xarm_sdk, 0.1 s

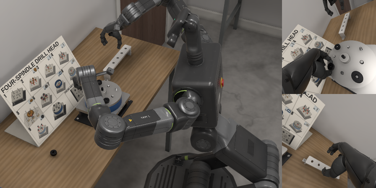R 471 -199 182, 0 1 -100, 97 -25 0, 59, tips 15 10 124, 24 84 125, 6 84 125, -10 40 66, -22 39 60. L 494 100 130, 0 0 -100, -53 85 0, 8, tips 6 -31 124, 24 -62 126, 7 -44 75, -10 -41 67, -21 -40 60. Camera -45 1357 1391, 17 -71 -68, -97 -23 0
right.set_servo_cartesian([471.3, -198.6, 182.3, -179.9, -0.8, 75.4])
right.set_gripper_position(520)
right.move_thumb(14.6, 10.0, 124.2)
right.move_index(23.7, 83.6, 125.0)
right.move_middle(6.1, 83.9, 125.1)
right.move_ring(-9.6, 40.2, 65.8)
right.move_little(-21.7, 39.3, 59.8)
left.set_servo_cartesian([494.3, 99.5, 130.3, 180.0, -0.2, -147.8])
left.set_gripper_position(68)
left.move_thumb(6.1, -30.7, 124.4)
left.move_index(24.2, -62.2, 125.9)
left.move_middle(6.6, -44.3, 74.7)
left.move_ring(-9.7, -40.7, 67.0)
left.move_little(-21.3, -39.7, 59.9)

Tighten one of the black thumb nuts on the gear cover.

right.set_servo_cartesian([471.5, -198.3, 182.2, -179.9, -0.7, 75.4])
right.set_gripper_position(524)
right.move_thumb(14.8, 9.4, 124.1)
right.move_index(23.8, 83.3, 125.0)
right.move_middle(6.1, 83.2, 125.2)
right.move_ring(-9.6, 40.2, 65.9)
right.move_little(-21.6, 39.3, 59.9)
left.set_servo_cartesian([494.8, 99.6, 129.9, 180.0, -0.3, -147.8])
left.set_gripper_position(0)
left.move_thumb(6.2, -43.9, 122.4)
left.move_index(24.6, -50.1, 122.9)
left.move_middle(6.6, -44.3, 74.4)
left.move_ring(-9.7, -40.8, 66.2)
left.move_little(-20.9, -39.6, 59.1)
